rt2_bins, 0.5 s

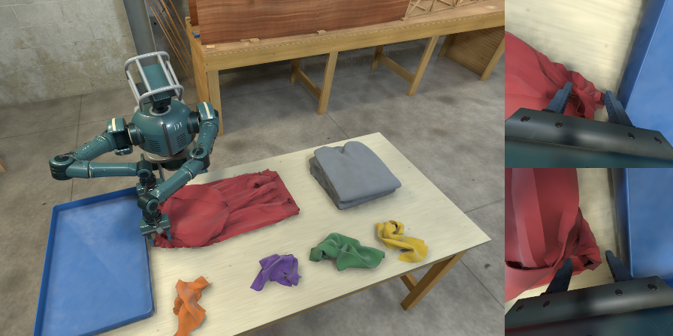R 337 -119 833, 0 0 -100, -1 -100 0, 60. L 563 -119 834, 18 1 -98, 0 -100 -1, 60. Base. Camera 1339 15 1938, -67 23 -70, 32 95 0

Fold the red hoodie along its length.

0 128 128 124 128 128 128 115 128 128 124 128 128 128 117 128 128 128
